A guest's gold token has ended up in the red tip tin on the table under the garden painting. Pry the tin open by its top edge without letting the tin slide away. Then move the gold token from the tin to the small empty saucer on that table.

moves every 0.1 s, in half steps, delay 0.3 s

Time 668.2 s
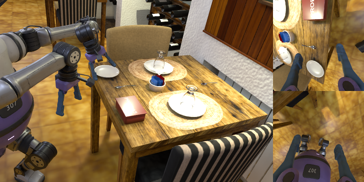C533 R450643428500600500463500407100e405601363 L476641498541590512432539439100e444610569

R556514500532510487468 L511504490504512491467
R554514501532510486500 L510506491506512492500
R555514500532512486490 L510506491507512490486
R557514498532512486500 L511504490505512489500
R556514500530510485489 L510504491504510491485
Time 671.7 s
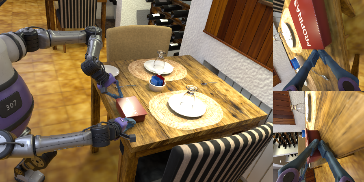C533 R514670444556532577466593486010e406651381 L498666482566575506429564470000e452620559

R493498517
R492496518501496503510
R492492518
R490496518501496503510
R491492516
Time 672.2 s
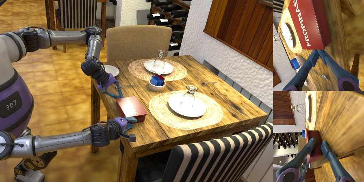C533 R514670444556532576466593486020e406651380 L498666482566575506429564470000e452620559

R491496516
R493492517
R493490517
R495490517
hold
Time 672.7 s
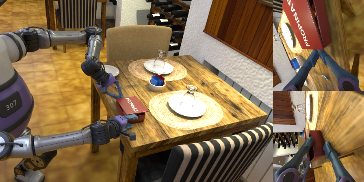C533 R514668444556533576466593485035e406650379 L498666482566575506429564470000e452620559

hold
R493494510504500502500 L501498494498504499500
R493498501504502502500 L501494498498506499500
R496500500 L506486502
R500502500 L513480506
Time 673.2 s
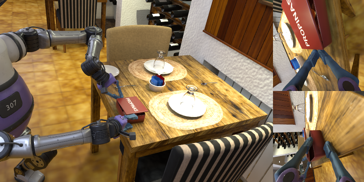C533 R513667444556534576465592485035e406650378 L498666482566575505429564471000e452620559

R502504494 L515484500
R505502489500502500466 L511492494
R504500491 L506498492
R502500494 L502500494
R503504499 L501500498
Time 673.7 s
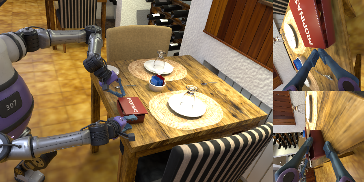C533 R513668442556533576465593486034e405651377 L501662482566575503429564472000e451619559

R504508500501500498500 L502500501
R503504493503500493500 L509500508
R503498484505500489500 L515500515
R502498486 L510500511
hold
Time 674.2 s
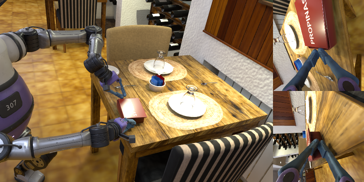C533 R514669442557532576466593486000e405651378 L502662482566575503429564472000e452619559

hold
R494490498506504487526 L504500495500504500500
R486480496508508475500 L508500492500506500500
R485478496510512472500 L507500490500506500500
R485480500510510472500 L508500491500506500500
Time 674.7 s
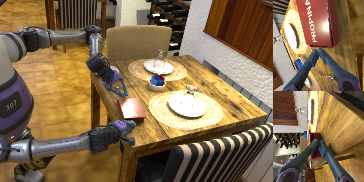C533 R514668439559527576471595489000e404653378 L504662483566575503428564472000e451619560

R483488510509506473500 L510500491500504500500
R483492519508502477500 L508500491500506500500
R491496516504500486500 L508500491500506500500
R499500508 L509500493500504500500
R501502503 L505502493
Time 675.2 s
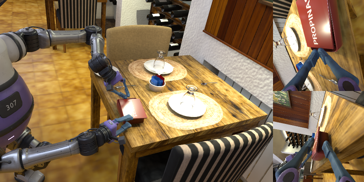C533 R509663441569502573498600499026e395668377 L507662481566575499427564477000e452619559

hold
L500500500
R499500502500500500474
hold
hold
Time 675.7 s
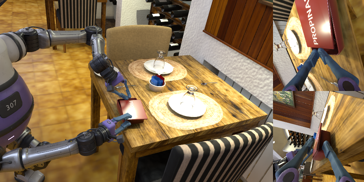C533 R509663442569500573500600500026e395669379 L508662479566575498426564478000e452620558

hold
hold
hold
R501484494 L499480508495488507500
R503472482e503492488 L496464514490476513514e503478493
R506474457500506500500e496490470 L496470505491472516508
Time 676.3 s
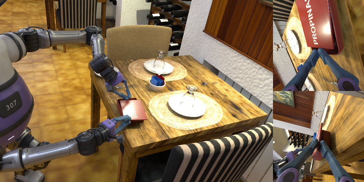C533 R509663442569500573500600500005e395669379 L508662479566575498426564478000e452620558

R507488433501514498500e488496458 L499486493490470518510
R507496423501514498500 L502494486490470518500
R508500421500514500500 L504496485490470518504
R509498419502516501500 L504496485488470517500
R509502423502516501500 L503496484488470517505
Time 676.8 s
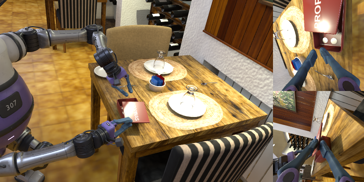C533 R510659431573500568500600500005e394667372 L507656480555583505427551455010e454616555

R506516435500512500500 L503496484491470516500
R505530452501508498500 L503496482491472516505
R503544473501506498500 L503496482488472517500
R501548494 L503496484488470517504
R500548500 L503494482489470515500
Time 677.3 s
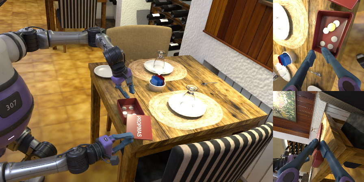C533 R512661411581500558500600500005e389668364 L508655475538592510436534431023e458616545

R502540501 L503494482491472516505
R502530501e499516532 L503496482490472518500
R500522500e498520540 L503496482488470517504
R498514499e497514527 L503494482489470515500
R500504500499500502516e499504508 L503494482491470516505
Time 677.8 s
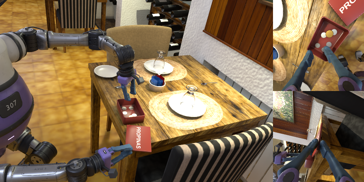C533 R513673408582499557501600500005e387673370 L509654470520598508455517412033e461616536

L503494482488472517500
L503496482489474515500
L502498490494484508500
hold
L500500500
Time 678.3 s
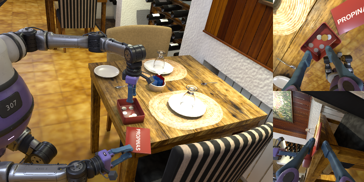C533 R513675409582500557500600500022e387676376 L510652465503600501480501402042e462616528

L500500500500500500500
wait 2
R486500492 L500500500500542500500e499492502
R471500486 L500500500500586500500
R466500483 L500498500501600498500
R466500483 L500500500501600498500
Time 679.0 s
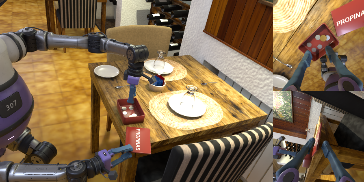C533 R513675408582500557500600500022e387676376 L510652464500600499480499402042e462616526

R453500482 L500500500500602500500
R441500481 L501502498498596499500e498496504
R434500481 L504512486492568499500
R432500482 L508524475486538498500
R434500482 L509530469484526497500
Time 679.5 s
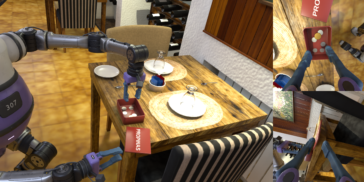C533 R499675403583501556499600500022e374683366 L510652464500600499405500468042e462615526

R432500482 L508532471482522497500
R432498482 L504538476486518498500
R437500484 L503546482487514499500
R463500491 L502552486490512498500
R490500498 L501552492492510499500
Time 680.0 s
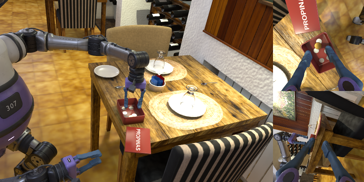C533 R482675398583501556499600500022e360686358 L512659457500599486400499494042e462619526

L502544496496506500500
L500530500
L498514499
L500504500
hold
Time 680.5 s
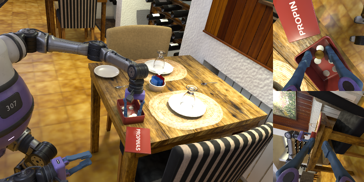C533 R475675396582501557500600500022e351687354 L513672455499598479400500503042e462627527

hold
R500500500 L500502500500500500490
L500502500500500500490
L500502500500500500490
L500502500500500500488
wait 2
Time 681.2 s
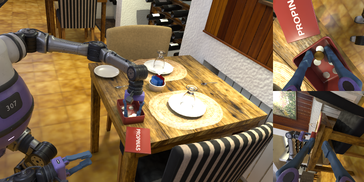C533 R475675396582500557500600500022e351687354 L513673455499598479400500503032e462628527

hold
L502502501500500500492
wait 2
L499480502e501484503
L499456502
L499426506
L495414517
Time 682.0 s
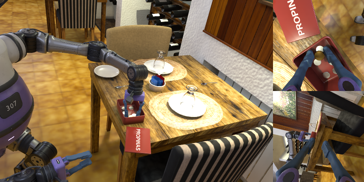C533 R475675396582500557500600500022e351687354 L513673455499598479400500503029e462628527

L485430546
L473460573
L467486588
L462500593e469504598
L462504595e463500595
